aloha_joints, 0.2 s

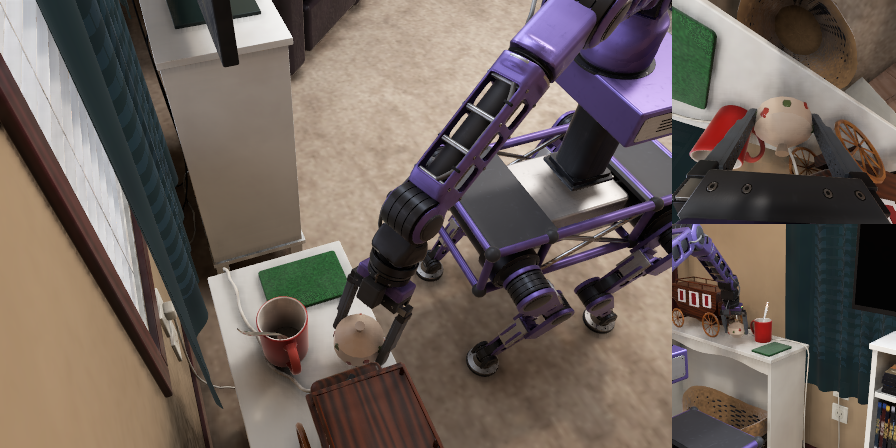R joints -31 69 -10 60 16 30 -9, 679 327 59, 34 17 -93, -44 90 0, 79. Torso joints 55. Camera 858 697 825, -22 -60 -76, -94 34 0
[-0.546, 1.210, -0.170, 1.044, 0.275, 0.519, -0.159, 0.98, 0.055]

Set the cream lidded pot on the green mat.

[-0.538, 1.195, -0.167, 1.074, 0.277, 0.504, -0.164, 0.86, 0.055]
